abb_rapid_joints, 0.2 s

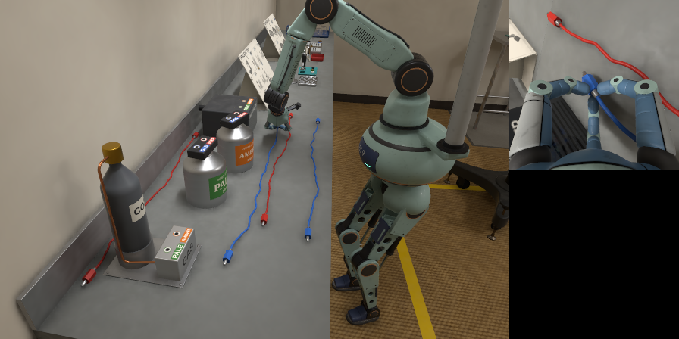R joints 20 47 112 -72 41 -25, 363 -311 854, -20 -61 -76, 25 72 -64, 14, tips 0 -16 131, 13 6 131, -13 7 132. Torso joints 316. Base. Camera 687 1077 1516, -13 -84 -53, -99 15 1
MoveAbsJ [20.1,47.3,111.9,-71.9,41.0,-25.1], vmax, fine, tool0;
g_MoveTo 14.0;
Set_thumb [0.0,-15.6,131.1];
Set_index [13.4,6.2,131.5];
Set_middle [-13.1,6.7,131.6];
Set_torso [315.8];
Set_base [0.0,0.0,0.0];

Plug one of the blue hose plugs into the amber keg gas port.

MoveAbsJ [20.2,44.2,112.8,-69.4,41.9,-28.4], vmax, fine, tool0;
g_MoveTo 0.3;
Set_thumb [0.0,-10.6,128.1];
Set_index [3.4,2.2,125.5];
Set_middle [-4.1,2.0,125.7];
